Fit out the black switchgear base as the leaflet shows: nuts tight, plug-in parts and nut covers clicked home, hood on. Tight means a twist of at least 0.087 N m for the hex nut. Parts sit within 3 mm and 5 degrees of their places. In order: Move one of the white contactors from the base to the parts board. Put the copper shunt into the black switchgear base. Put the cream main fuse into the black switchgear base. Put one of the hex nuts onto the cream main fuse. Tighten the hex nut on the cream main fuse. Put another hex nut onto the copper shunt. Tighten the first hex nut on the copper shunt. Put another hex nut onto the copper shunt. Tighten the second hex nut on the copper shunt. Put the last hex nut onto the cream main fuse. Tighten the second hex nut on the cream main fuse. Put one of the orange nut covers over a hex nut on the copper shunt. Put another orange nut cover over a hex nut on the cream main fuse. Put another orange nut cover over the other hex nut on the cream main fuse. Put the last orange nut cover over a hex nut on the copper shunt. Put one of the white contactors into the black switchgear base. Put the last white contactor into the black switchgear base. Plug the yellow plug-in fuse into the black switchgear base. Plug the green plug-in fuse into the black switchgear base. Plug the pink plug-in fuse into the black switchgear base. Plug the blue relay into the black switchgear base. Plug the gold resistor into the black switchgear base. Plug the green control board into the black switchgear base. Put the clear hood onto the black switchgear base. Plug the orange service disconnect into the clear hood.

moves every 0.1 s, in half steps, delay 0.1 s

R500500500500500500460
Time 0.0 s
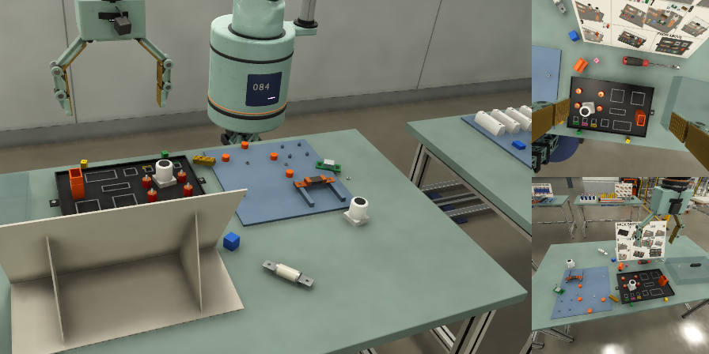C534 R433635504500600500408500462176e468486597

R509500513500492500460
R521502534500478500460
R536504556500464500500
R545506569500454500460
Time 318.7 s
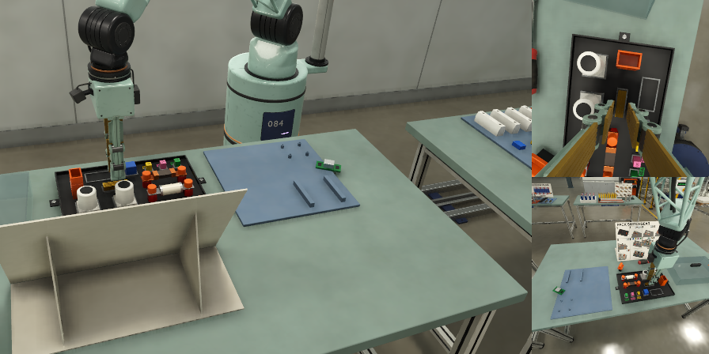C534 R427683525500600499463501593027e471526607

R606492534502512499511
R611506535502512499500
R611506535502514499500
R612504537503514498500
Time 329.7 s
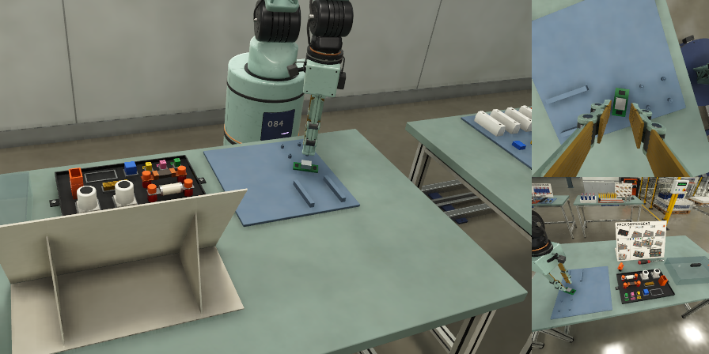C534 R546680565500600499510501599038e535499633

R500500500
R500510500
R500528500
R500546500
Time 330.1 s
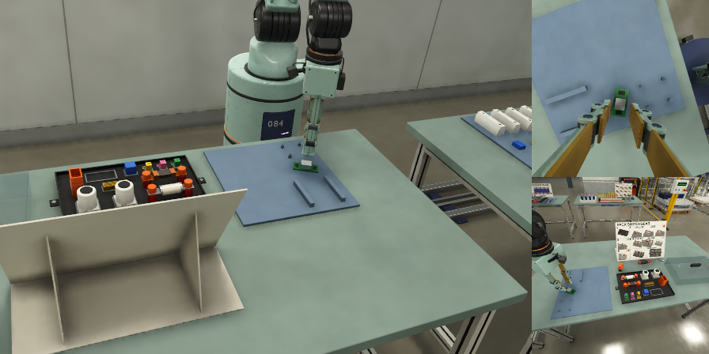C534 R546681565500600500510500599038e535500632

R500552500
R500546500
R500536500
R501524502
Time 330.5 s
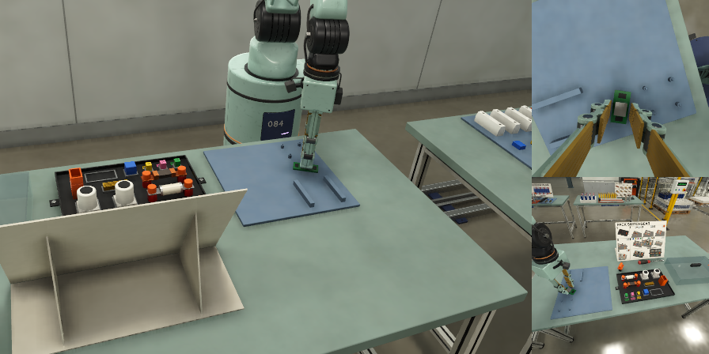C534 R546691564500600500510500599038e536504624

hold
R500502500
hold
R500500500500500500462
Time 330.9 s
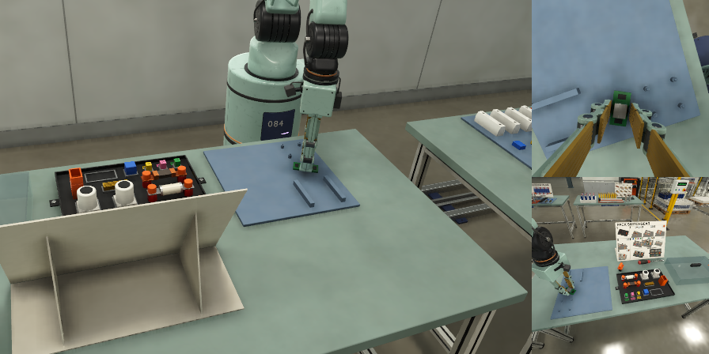C534 R546694565500600500510500599038e537506622

R500500500
hold
hold
hold
hold
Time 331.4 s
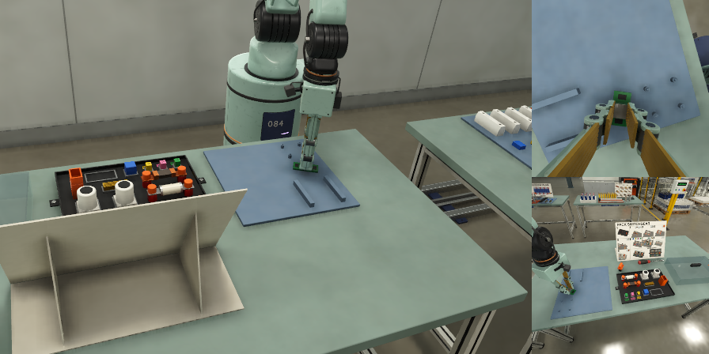C534 R546694565500600500510500599023e537506622

hold
hold
R483476497
R463454492500496500500
R429454485502492499500
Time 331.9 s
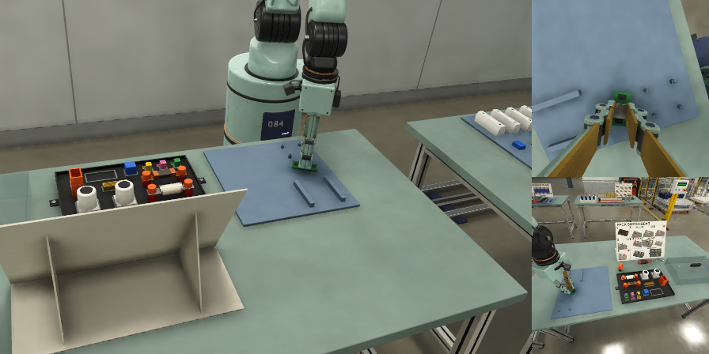C534 R544691564500600500510501600023e536505623

R405478478502490499500
R388492475501490502500
R387490476499490503500
R389490476499488506500
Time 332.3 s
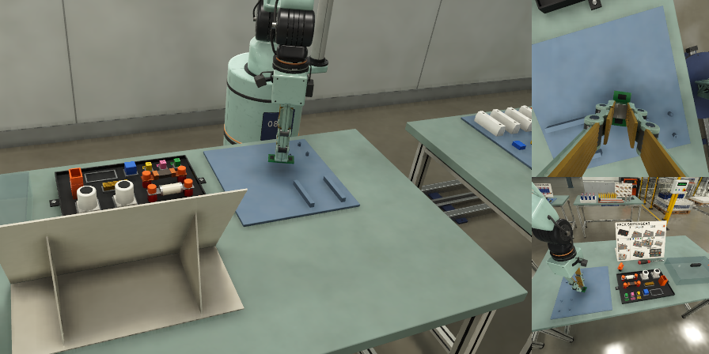C534 R525686560503600500502500600023e524503626

R388490477499488506500
R388492475499488506500
R388492475499488506500
R389492476499488506500
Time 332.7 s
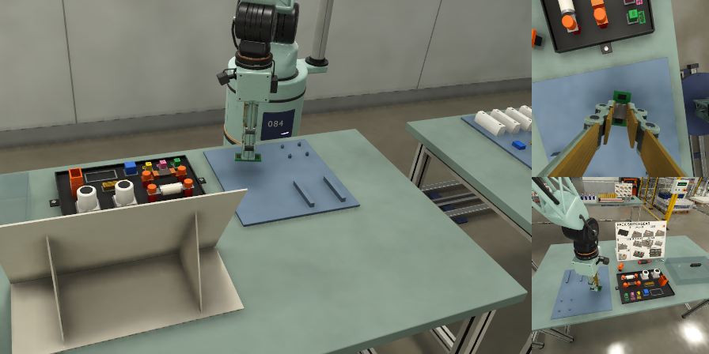C534 R502683555503600500494500600023e512504625

R388490477499488506500
R387490476501490504500
R388490475501490504500
R388492475501488504500
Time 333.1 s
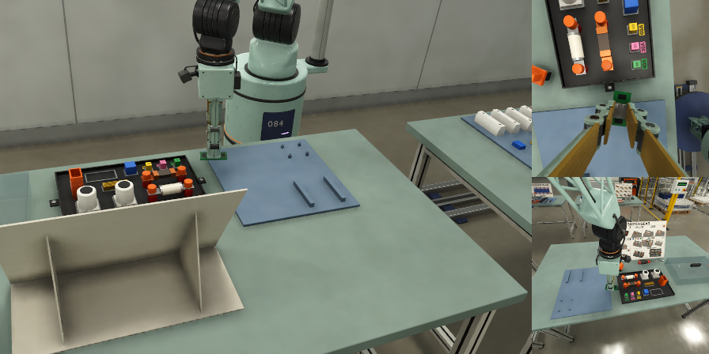C534 R479681550502600500486500599023e500506623

R389492476499488506500
R388492475499488506500
R389490476499488506500
R388492475499488506500
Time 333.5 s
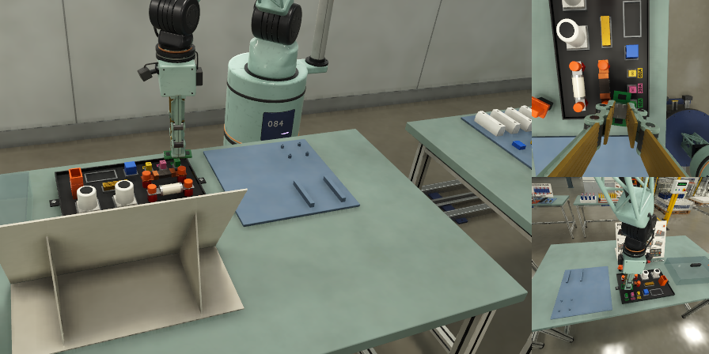C534 R457679545502600500477500597023e489510621

R387492476498488504500
R388492475498488504500
R388494475499490503500
R391496475501488504500
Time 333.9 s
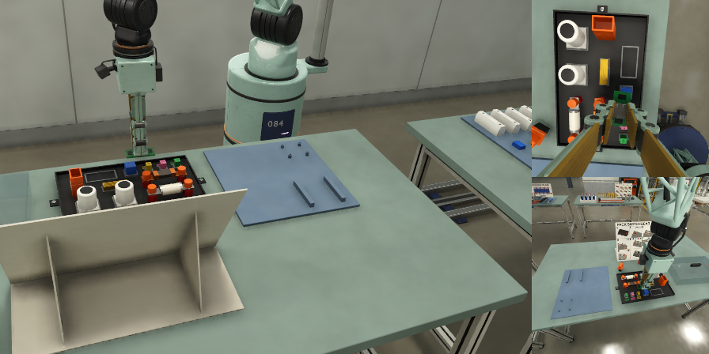C534 R434677540502600500469501595023e477515619

R392506477499488506500
R417538482498492504500
R443568488498496504500
R473574492
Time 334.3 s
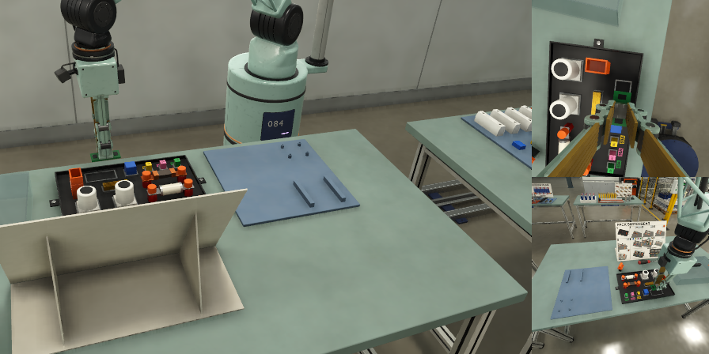C534 R415681536503600501463500593023e465523614

R491552497
R502526499
hold
hold
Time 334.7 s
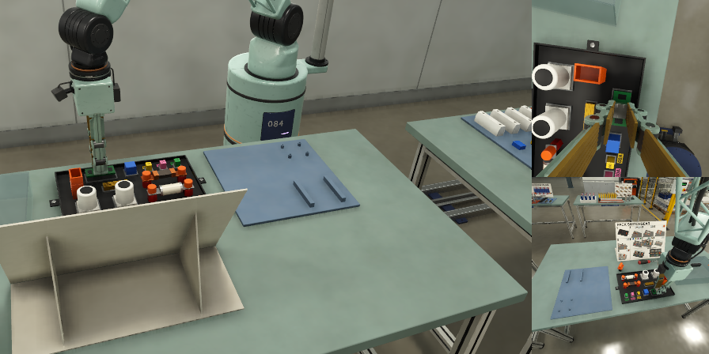C534 R412690535500600500462500593023e461528610

hold
R500510500
R502520499500498500500
R502526499
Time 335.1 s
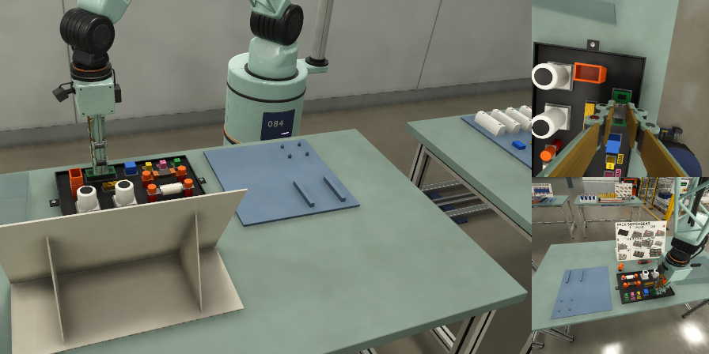C534 R413691535500600500462500593023e461528610

R500524500
R500514500
hold
hold
R500504500
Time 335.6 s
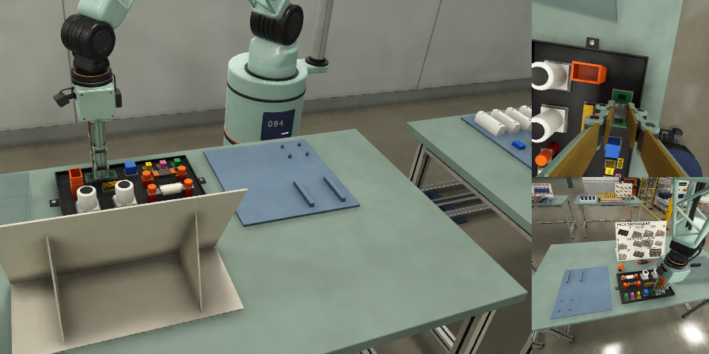C534 R413694535500600500461500592023e460530608

R500498500
hold
R500496500
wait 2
R500498500500500500514
R500500500500500500510
hold
R500502500
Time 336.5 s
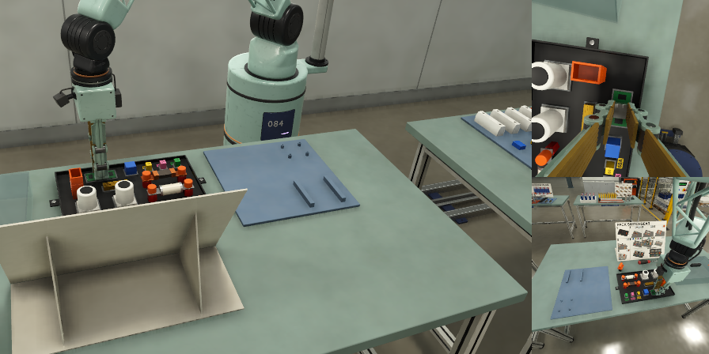C534 R413694535500600500461500592030e460530608

hold
hold
hold
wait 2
R500470500
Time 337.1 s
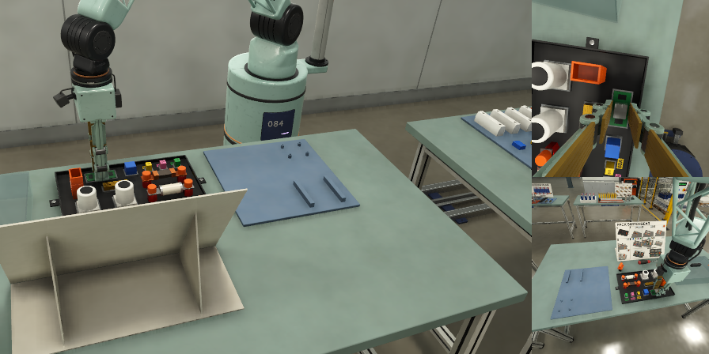C534 R413694535500600500461500592033e460530608

R500440500
R501416502
R500418500
R500432500
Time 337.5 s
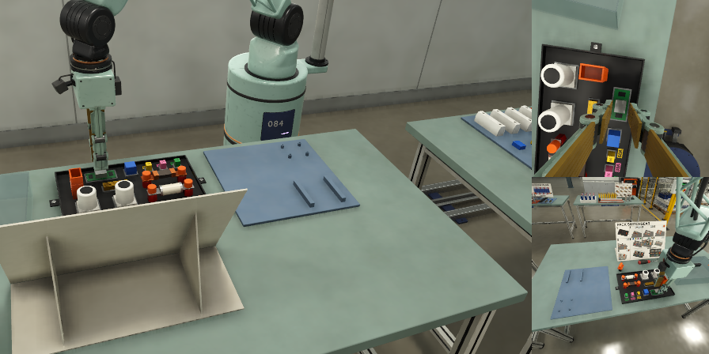C534 R413684535500600499461501592033e463525613

R500450500
R499478498
hold
hold
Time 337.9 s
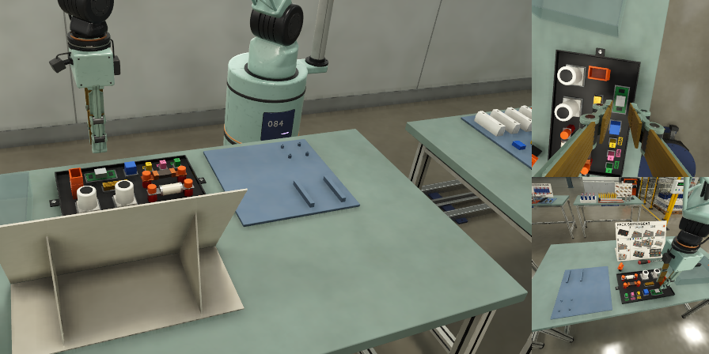C534 R413673535500600499461500592033e466521617

hold
B500499500
B500490500
B500476500
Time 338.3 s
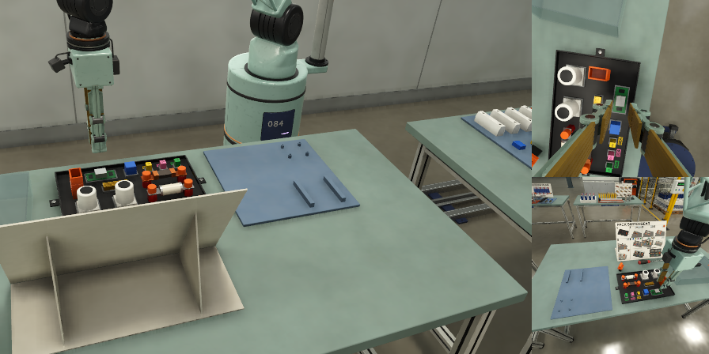C534 R412673535500600500461500592033e465521616

B500462500
B500458500
B500465500
B500481500
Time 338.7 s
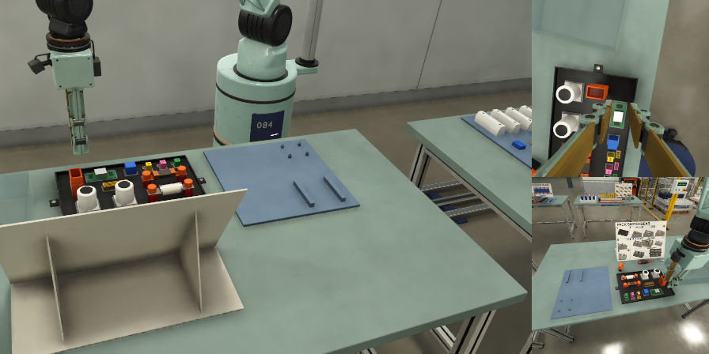C534 R401673530500600500461500592033e454521612

hold
hold
R501500502
hold
